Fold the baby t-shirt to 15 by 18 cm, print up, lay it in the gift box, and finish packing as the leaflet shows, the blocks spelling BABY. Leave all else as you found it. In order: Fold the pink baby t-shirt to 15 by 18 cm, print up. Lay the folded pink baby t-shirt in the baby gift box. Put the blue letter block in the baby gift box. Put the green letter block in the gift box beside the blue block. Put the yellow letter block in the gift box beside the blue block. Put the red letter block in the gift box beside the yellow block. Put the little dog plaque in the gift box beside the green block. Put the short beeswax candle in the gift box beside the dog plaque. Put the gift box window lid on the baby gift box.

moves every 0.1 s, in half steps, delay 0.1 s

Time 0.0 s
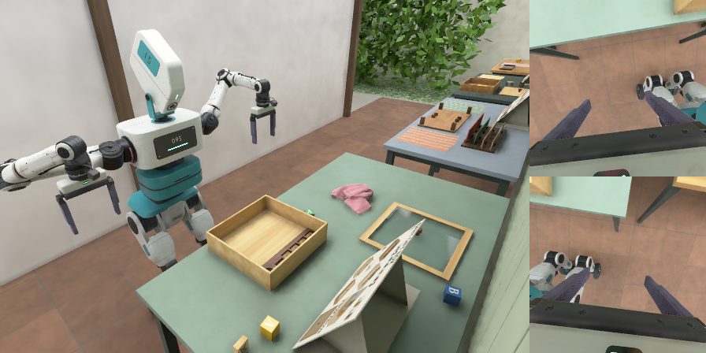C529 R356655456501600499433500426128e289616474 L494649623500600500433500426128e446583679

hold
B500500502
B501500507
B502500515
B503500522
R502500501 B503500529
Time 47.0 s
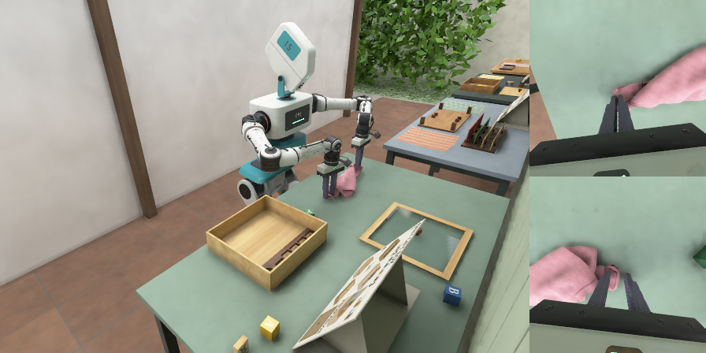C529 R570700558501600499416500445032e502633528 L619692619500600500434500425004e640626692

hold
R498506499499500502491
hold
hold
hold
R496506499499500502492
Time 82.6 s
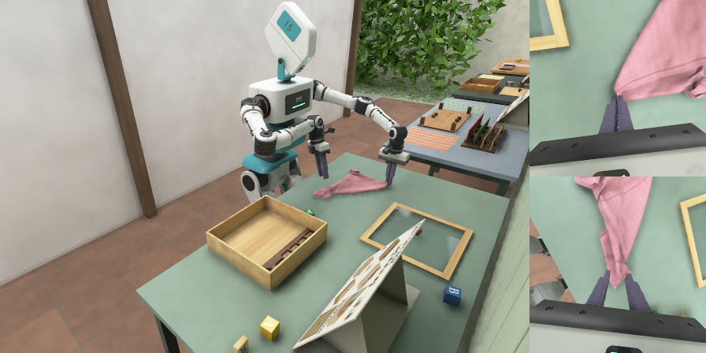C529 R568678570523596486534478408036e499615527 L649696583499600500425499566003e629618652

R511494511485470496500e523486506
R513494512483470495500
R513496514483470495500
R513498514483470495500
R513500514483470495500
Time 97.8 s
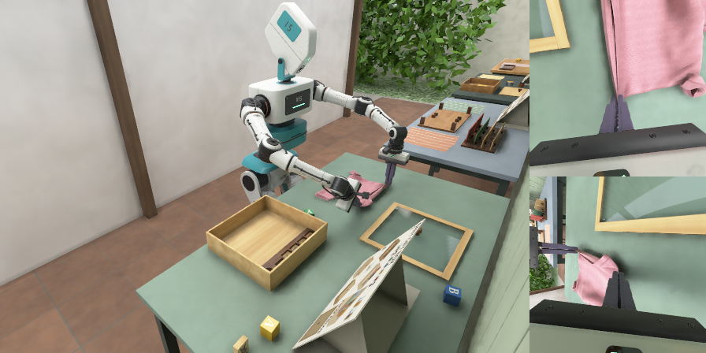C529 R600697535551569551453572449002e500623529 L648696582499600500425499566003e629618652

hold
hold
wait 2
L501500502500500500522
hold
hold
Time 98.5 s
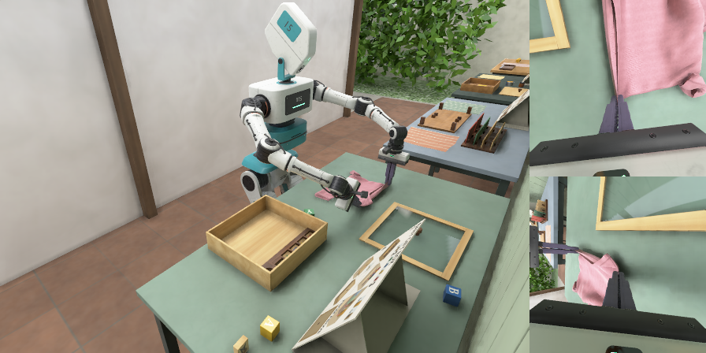C529 R600696534551569551453572449002e500623529 L648696583499600500425499566003e629618653

L502500501
R498500499
hold
L499492502500496500505
L499478504501490498500
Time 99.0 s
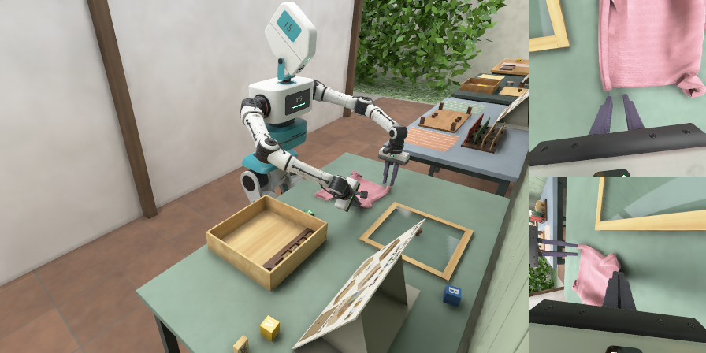C529 R599696534551570550453572449002e499623529 L648696583499600500425499566030e629618653

L500464506501482498500
L501456511500472500500
L496458514500468500510
L485466517502468501500
L476474520502468501500
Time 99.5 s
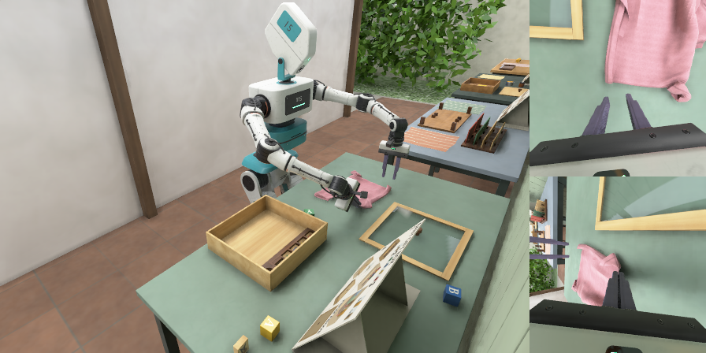C529 R599696534551569550453572449002e500623529 L647686585500600500412500547040e632614658

L469482525500468500500
L464488526500468500500
L464492526501468502500e511494530
L466494526501468502500
L469494525499468502500
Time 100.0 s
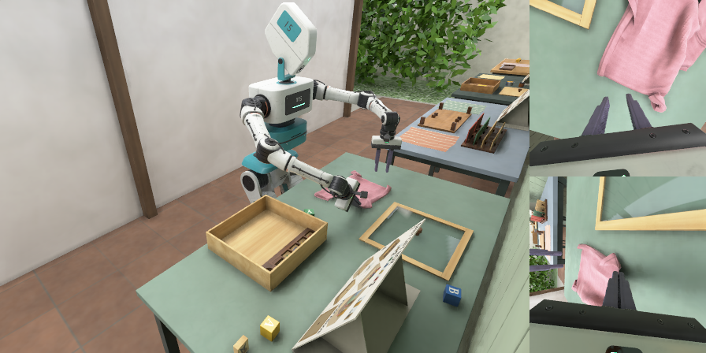C529 R599697534551569550453572449002e500623529 L638682592500600500402500517040e636612666

L467494524499468502500
L467494524502466501500
L469492523502466501500
L467492522499468502500
L467492524499468502500
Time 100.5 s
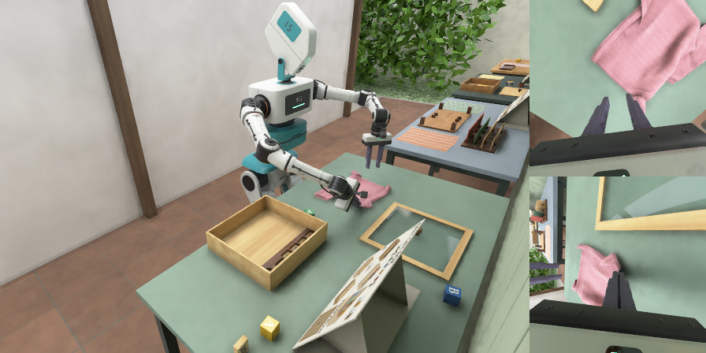C529 R599696534551569550453572449002e499623529 L628679598500600500401500485040e638613673

L466494526502468501500
L466494526502468501500
L467492524500468500500
L467492524499468502500e503494513
L467492522501468502500
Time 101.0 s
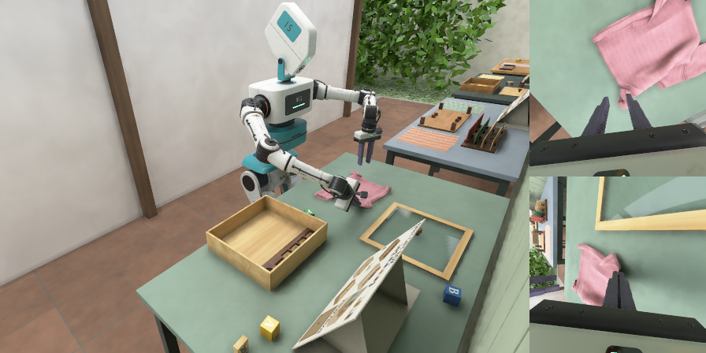C529 R599696534551569550453572449002e500623529 L619677605501600499411500455040e639613677

L470494519502472501500
L477496517500478500500
L487498511499486502500
hold
hold
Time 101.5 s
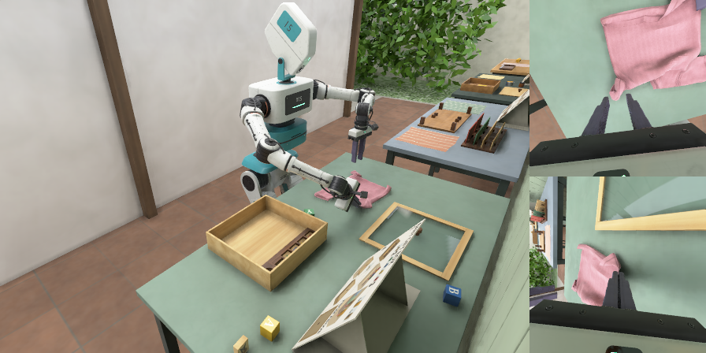C529 R599696534551569550453572449002e500623529 L612676609500600499422500438040e639613679

hold
hold
L498506506500506500506
L497516512500516500500
L498524516500524500500
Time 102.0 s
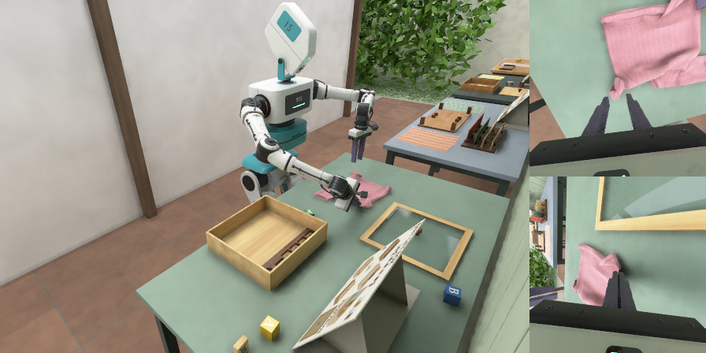C529 R599697534551569550453572449002e500623529 L612677609500600500419500441040e639614680

L499530520500530500500
L497534520500534500500
L495538517500532500500
L496538515501520498500
L497540510500510500500
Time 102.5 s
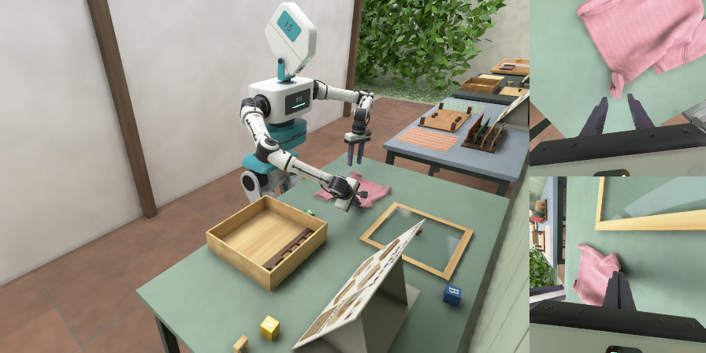C529 R599696534551569550453572449002e500623529 L612687615500600500406500466046e639618685

L499542504500504500500
L500544500
L501536498
L500526500e500502500
L502514501e500498500
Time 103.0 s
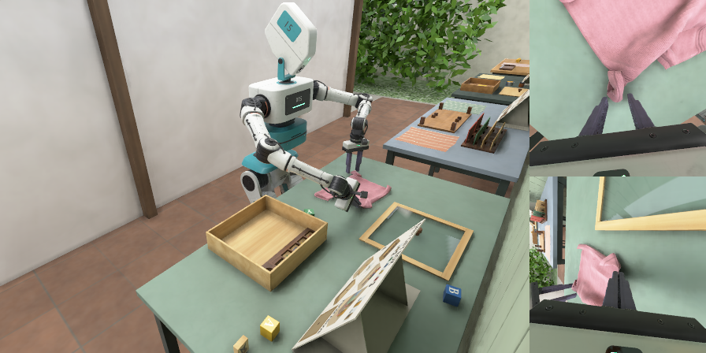C529 R599697534551569550453572449002e500623529 L611697616500600500405500468046e638621685

hold
hold
hold
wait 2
L500504500
L500506500500500500492
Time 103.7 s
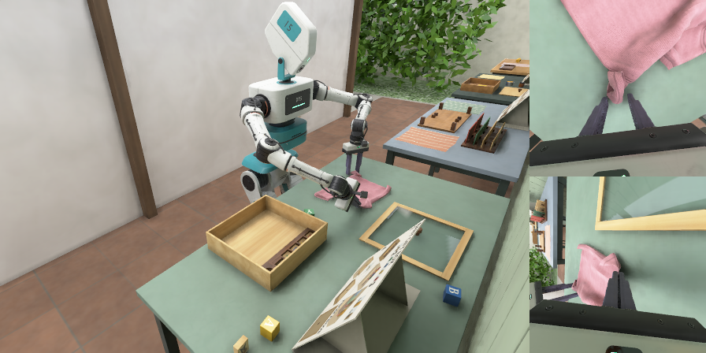C529 R599696534551569550453572449002e500623529 L612699616500600500405500468046e638622685

hold
hold
hold
hold
L500504500
L500504500500500500492
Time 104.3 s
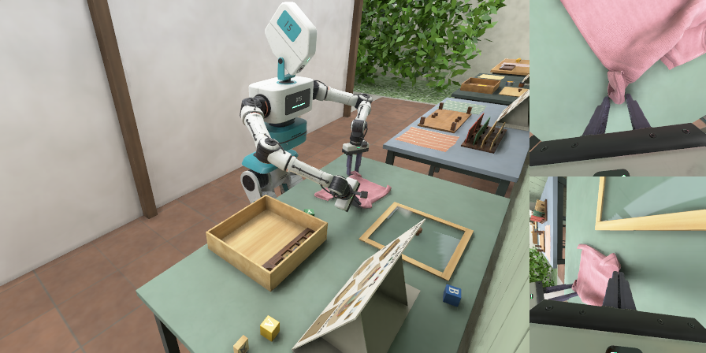C529 R599696534551569550453572449002e500623529 L611699616500600500405500468038e638622685

hold
L500502500
L500504500
L500506500
L499508502
L499508502500500500490
L499506502500500500490
L499506502500500500490
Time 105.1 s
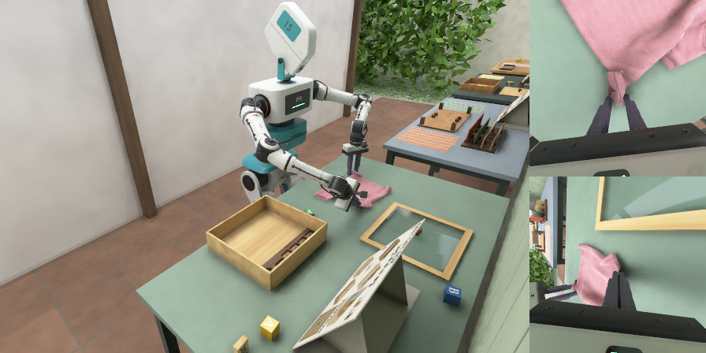C529 R599696534551569550453572449002e500623529 L611700616500600500405500468030e638622685

hold
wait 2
L500506500500500500490
L500506500500500500490
L500508500500500500490
L499506502500500500495
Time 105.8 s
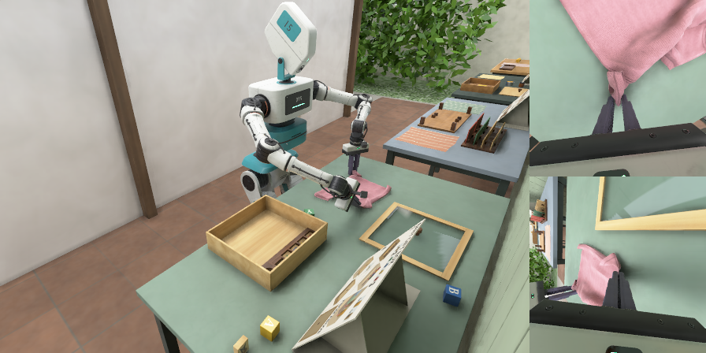C529 R599696534551569550453572449002e500623529 L611700616500600499405500468011e638622685

L499506502500500500503
hold
L499506502500500500496
hold
hold
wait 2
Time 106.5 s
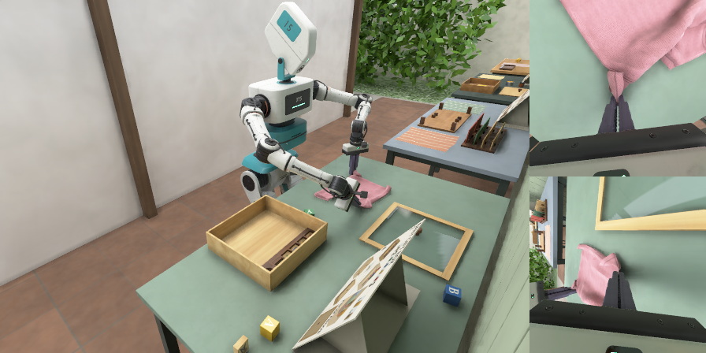C529 R599696534551569550453572449002e500623529 L611700616500600499405500468005e638622686

L500506500500500500503
L500506500500500500495
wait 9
L500500500
L499496504500498500500
L498494506500496500500
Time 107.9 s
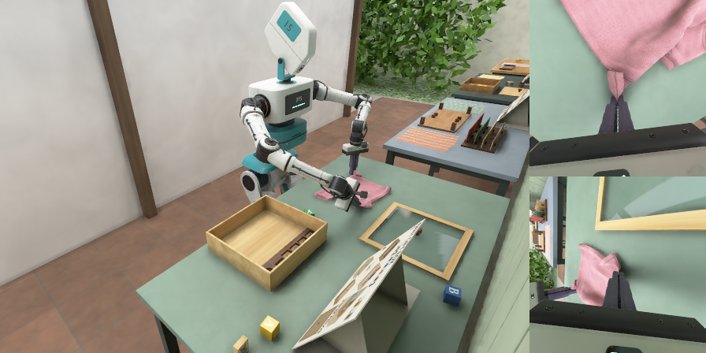C529 R600697534551569550453572449002e500623529 L611700616500600500405500468004e638622686

L499492504500496500500
L499490504500496500500
L501488504500496500500
L498488506500496500500
L498490506502496501500
